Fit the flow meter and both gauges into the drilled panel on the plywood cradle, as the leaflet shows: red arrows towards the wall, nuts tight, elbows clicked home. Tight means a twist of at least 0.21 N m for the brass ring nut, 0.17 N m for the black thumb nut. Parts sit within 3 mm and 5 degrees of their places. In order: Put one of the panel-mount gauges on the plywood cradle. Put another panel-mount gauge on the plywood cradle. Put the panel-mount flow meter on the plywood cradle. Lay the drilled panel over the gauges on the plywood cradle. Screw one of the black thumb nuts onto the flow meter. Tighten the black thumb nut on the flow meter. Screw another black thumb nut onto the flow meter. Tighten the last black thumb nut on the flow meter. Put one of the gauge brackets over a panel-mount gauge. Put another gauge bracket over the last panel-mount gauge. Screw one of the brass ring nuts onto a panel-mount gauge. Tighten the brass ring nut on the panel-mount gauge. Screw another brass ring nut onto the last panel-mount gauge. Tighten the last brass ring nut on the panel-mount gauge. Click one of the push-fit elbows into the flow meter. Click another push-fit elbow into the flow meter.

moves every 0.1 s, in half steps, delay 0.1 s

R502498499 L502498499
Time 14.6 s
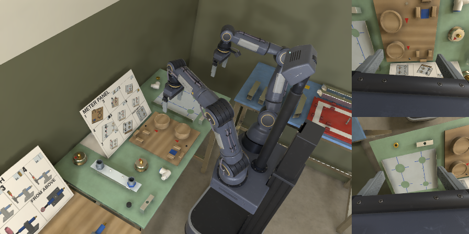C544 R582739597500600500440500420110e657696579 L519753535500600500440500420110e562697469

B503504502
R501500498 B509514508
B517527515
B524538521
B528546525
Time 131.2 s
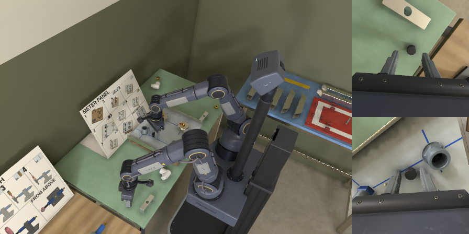C544 R499804528500600500444500583038e567706521 L476808431500600500488500401048e536698427

R522450516497482497500 L499550496
R544452533496464495500 L502546499500500500460
R568458550494444494500 L502528501500500500460
R588464563491432492540 L502508501498500501460
R597474571489428493540
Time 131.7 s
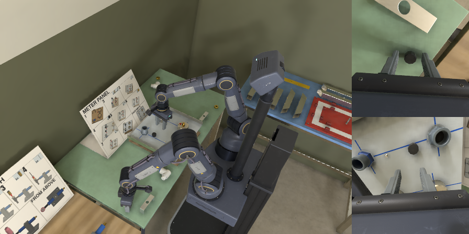C544 R512791538505600497417506556038e580697534 L476819431500600500488500401033e527701430

R597480571488426493540 L502496501500500500467
R600488572488424493540
R600494574486424494540
R600498574484428495534
R603502575484426495500
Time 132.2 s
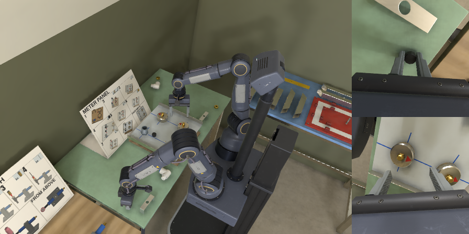C544 R538788558514599490401513489086e599694552 L476819431501600500488500401023e527701430

R598508572482426497500
R600516572480426498500
R597524571479428500500
R590530567479432500500
R573536555481442500500
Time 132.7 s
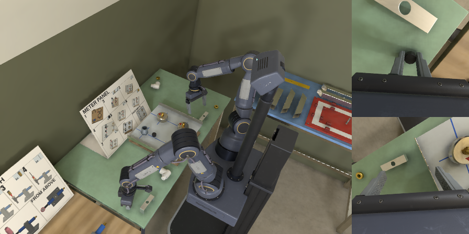C544 R563793576522596485429505429102e612695561 L476819431500600500488500401023e527701430

R554542540485454500500 L502500499
R529544520494474500500
R512540507498490499500
R502524499500498500500
hold
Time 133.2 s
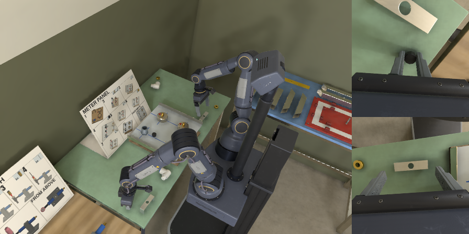C544 R571803582526595483447499415102e607696563 L476819431501600500488500401023e527701430

R502500499
L502498499
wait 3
R499500498
hold
hold
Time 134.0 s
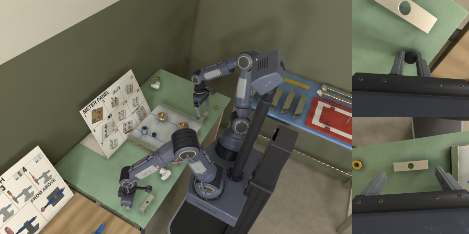C544 R571803582526595483447500415102e607696563 L476819431500600500488500401023e527701430

hold
L502476501501498502500
L504454507501494502500
L515442527500478500500
L524442551499460498500
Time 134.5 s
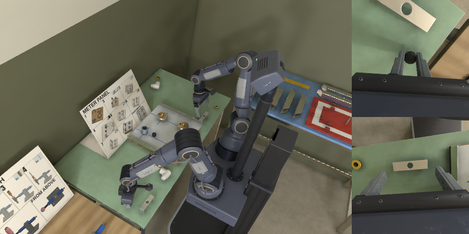C544 R570804581526595483447500415102e606696563 L476813432500600500492500400023e534698429

L533444574500446500500
L540446588500438500500
L546456595502436499500
L547460599502436499500
L548466600502436499500
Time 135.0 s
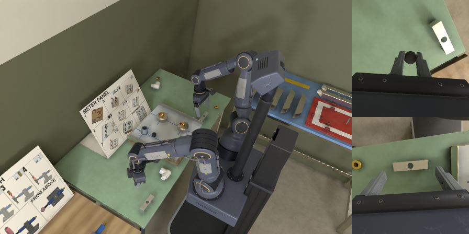C544 R570804582526595483447500415102e606696563 L486799454500600500542500409023e545696426

L546470601502436499500
L546472603502434499500
L548476602502436499500
L548480600502436499500
L549482604502436499500
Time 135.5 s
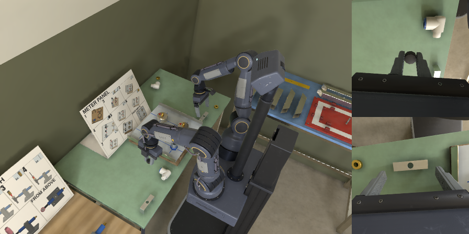C544 R570804582526595483447500415102e606696563 L498792480500600500585500447023e543695431

L549486604502434499500
L546490603502436499500
L546496603502436499500
L548502600500438500500
L539510578500450500500
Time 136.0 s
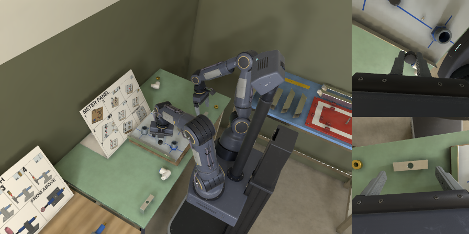C544 R570804582526595483447500415102e606696563 L509790506500600500600500498023e539694444

L528516558502462499500e518498566
L517524536502474499500e536494564
L509534516e531498553
L501534502e514502533
Le504502513
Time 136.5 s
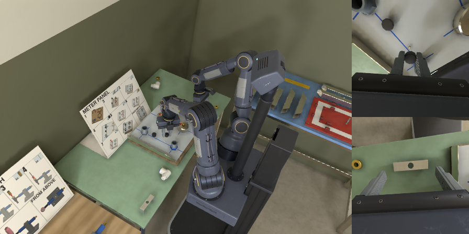C544 R571804582526595483447500415102e606696563 L516795520500600499596500529023e544694461

hold
hold
L501500498
L501502498
L499514498e504500513
